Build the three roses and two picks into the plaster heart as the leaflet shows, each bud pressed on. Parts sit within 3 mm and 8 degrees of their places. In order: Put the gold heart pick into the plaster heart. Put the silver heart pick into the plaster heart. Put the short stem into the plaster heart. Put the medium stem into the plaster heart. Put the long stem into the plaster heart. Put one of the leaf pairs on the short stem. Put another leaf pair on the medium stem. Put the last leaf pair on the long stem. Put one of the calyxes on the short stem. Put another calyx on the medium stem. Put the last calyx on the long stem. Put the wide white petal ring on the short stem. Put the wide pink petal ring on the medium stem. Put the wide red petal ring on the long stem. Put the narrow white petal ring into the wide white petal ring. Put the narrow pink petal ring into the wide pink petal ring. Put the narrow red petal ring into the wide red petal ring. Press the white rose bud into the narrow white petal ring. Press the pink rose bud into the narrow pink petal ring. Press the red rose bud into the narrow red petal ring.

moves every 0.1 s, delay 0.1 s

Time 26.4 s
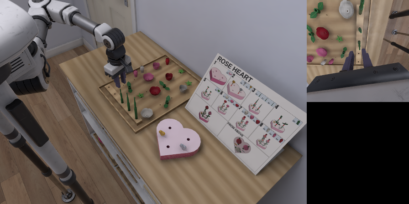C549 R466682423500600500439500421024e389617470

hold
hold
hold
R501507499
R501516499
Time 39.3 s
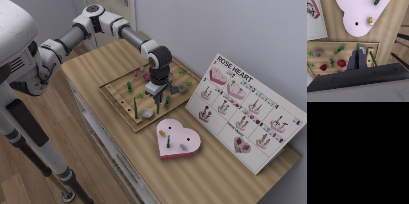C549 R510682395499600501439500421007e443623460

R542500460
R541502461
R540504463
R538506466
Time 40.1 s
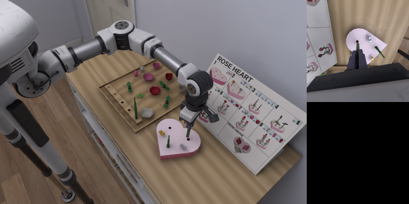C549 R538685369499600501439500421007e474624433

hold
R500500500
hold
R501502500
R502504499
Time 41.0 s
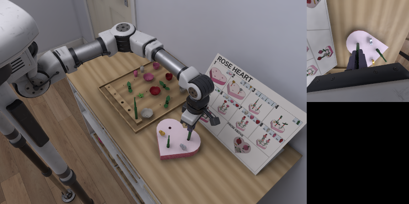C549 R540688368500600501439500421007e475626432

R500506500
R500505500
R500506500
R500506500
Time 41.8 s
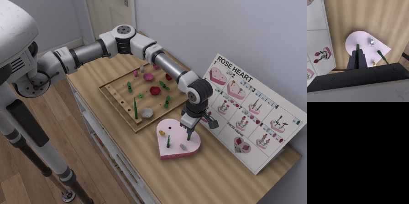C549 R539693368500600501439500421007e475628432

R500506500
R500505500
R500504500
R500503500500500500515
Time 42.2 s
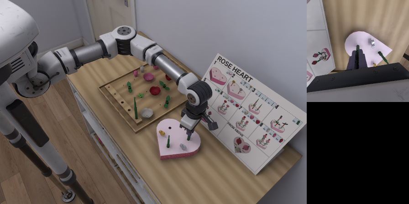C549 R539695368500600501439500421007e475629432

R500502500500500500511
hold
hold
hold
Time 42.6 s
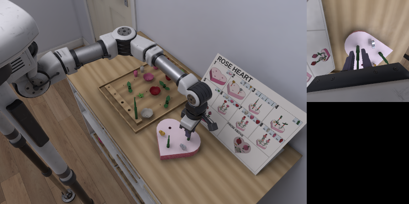C549 R539696368500600501439500421022e475630432

hold
hold
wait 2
R500490501
R500478501
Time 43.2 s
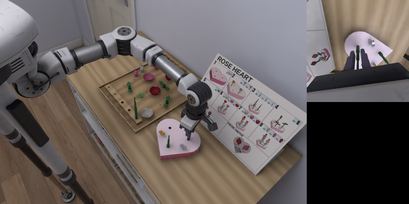C549 R539695368500600501439500421018e475630432

R500465500
R499458500
R495459502
R488465506
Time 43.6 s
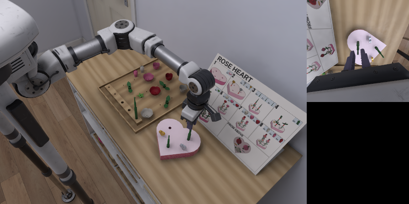C549 R539680369500600501439500421018e475623432

R475475515e482491522
R462485524500500500506
R454496528
R452503529
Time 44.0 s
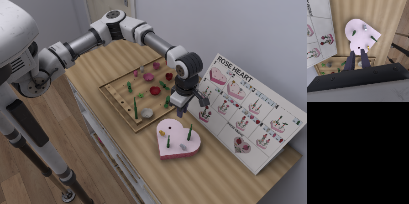C549 R527671376501600501439501421018e467618440

R452506529
R452505528
R451501526
R451498525
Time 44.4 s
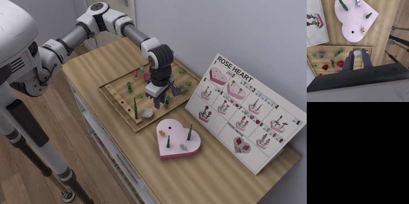C549 R506673388501600501439501421024e450618455

R453496523e454504524
R456496521
R467500515
R478502510
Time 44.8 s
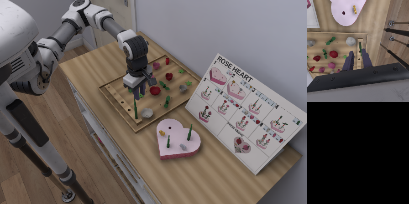C549 R487671397501600501439501421024e431619465

R489502504
hold
R500501500
hold
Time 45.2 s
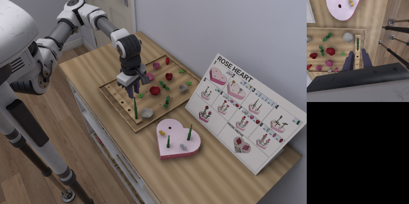C549 R483672399500600500439501421024e425619467

hold
hold
R500507500499500500500
R500515499
R501523499
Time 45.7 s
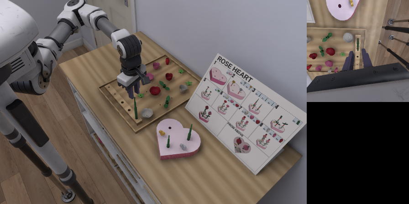C549 R483673399500600500439500421024e424620467

R501528499
R500530500
R500529501
R500523501
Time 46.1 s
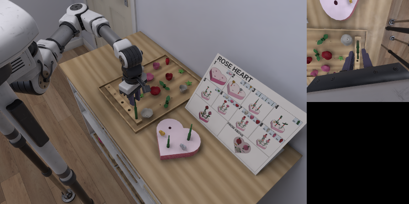C549 R484684398500600500439500421024e425626468

R500516500
hold
R499502500
hold
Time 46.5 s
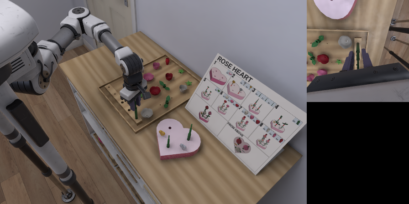C549 R483691398500600500439500421024e425629468

R500500500500500500476
hold
hold
hold
hold
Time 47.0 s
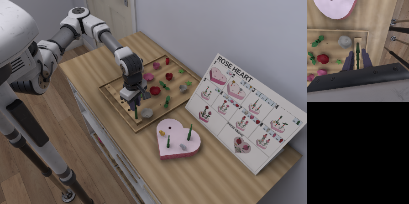C549 R483691399500600500439500421018e425629468

hold
hold
hold
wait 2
R500490501
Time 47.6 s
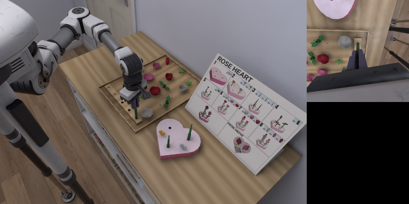C549 R483691399500600500439500421007e425629468

R501479500
R507472497
R515470494
R529475488e531489489
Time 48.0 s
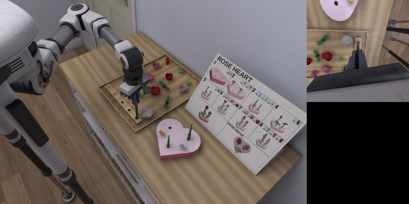C549 R485682398500600500439500421007e426625468

R541482482e543493483
R549491479
R551496480
R549501481
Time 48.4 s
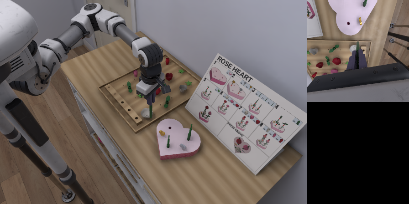C549 R503676391499600500439499421007e442621461

R545504483
R535508488
R522510493
R510508498
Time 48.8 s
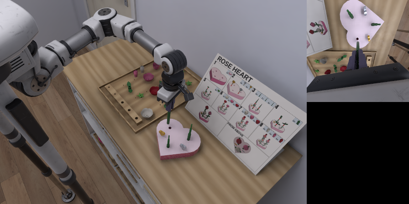C549 R520677384499600500439499421007e457621451

hold
hold
R500500500
hold
R500501498
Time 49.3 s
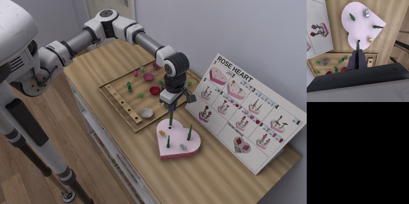C549 R521679384500600500439500421007e458622450

R499502496
R499504496
R499505498
R499505499
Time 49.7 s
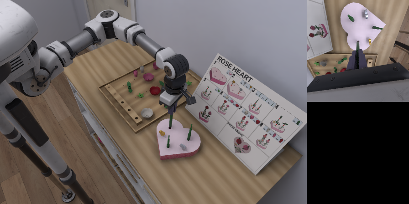C549 R521680383500600500439500421007e459623449

R500505500
R500506500
R500506500
R500506500
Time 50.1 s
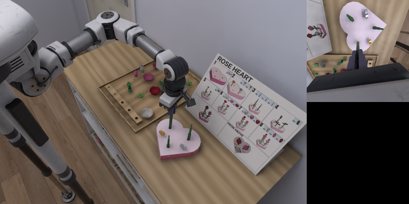C549 R521682383500600500439500421007e459624450

R500506500
R500506500
R500506500
R500506500
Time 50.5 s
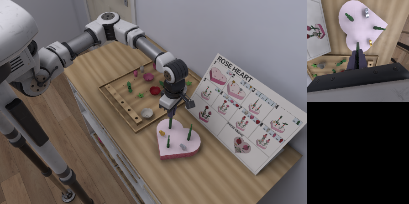C549 R521685383500600500439500421007e459625450

R500506500
R500505500
R500505500
R500506500
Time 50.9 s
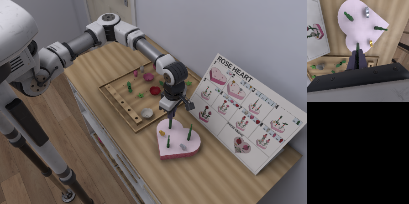C549 R521687383500600500439500421007e459626450

R500505500
R500503500
R500502500500500500514
R500501500500500500511
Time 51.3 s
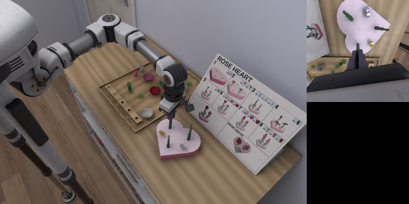C549 R521689383500600500439500421007e459627450

hold
hold
hold
hold
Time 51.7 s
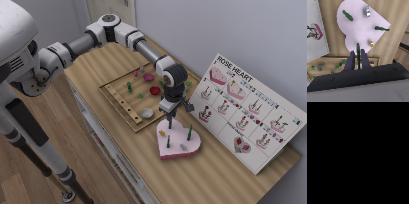C549 R521689383500600500439500421018e459627450

hold
hold
hold
hold
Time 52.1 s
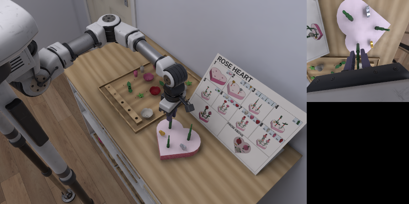C549 R521689383500600500439500421018e459627450

R500491500
R500481500
R501469500
R501463500e500484498
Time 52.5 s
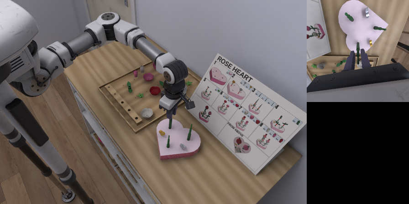C549 R521684383500600500439500421018e459625450

R499466501e499486499
R496475504e496490502
R490487514500501500500
R483498524500504500514
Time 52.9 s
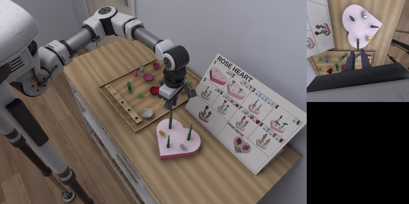C549 R520671384500600500439500421018e458619450

R475507533500508500500
R471514537500511501500
R470519539501512501500
R471522539501513500500
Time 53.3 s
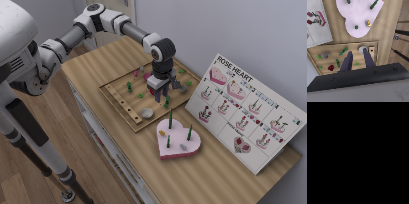C549 R509675398500600500429500429032e445621459

R472523539500513500500
R472524539500513501500
R473525540500513501500e455517514
R473526540500513500500
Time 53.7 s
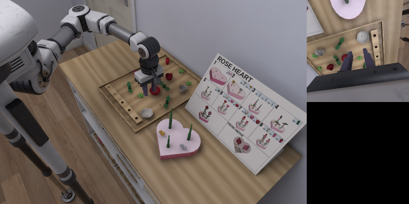C549 R497685415500600500417500444032e426627468

R472525540500513500500
R471523541500513500500
R471521540500513500500
R471520539501512500500
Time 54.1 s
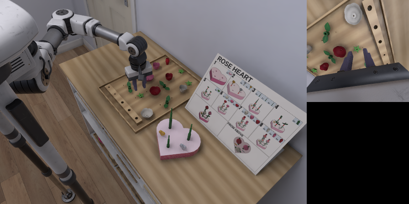C549 R485695432500600500408500461032e406633471

R472517537501511500500
R475515534500509500500
R482513526500505501500
R490512516500502501500
